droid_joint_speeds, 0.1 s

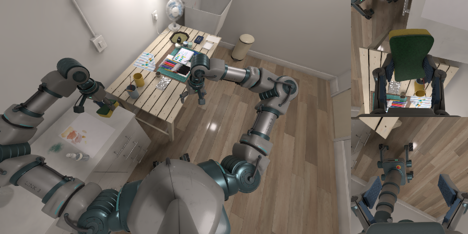R joints 115 49 -89 116 -70 98 -111, 416 -181 1062, 0 0 -100, 0 -100 0, 96. L joints 119 49 -94 102 108 -102 24, 469 251 1083, -1 2 -100, 51 86 1, 51. Torso joints 308. Base. Head -14 64. Camera 94 -3 1590, 42 -11 -90, -25 -97 1

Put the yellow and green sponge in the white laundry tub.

[0.01, -0.06, 0.00, -0.01, 0.01, 0.00, 0.04, 0.00, -0.01, 0.05, 0.00, 0.01, -0.01, 0.00, -0.04, 0.49, 0.000, -0.001, -0.216, -0.56, 0.00, 0.00]
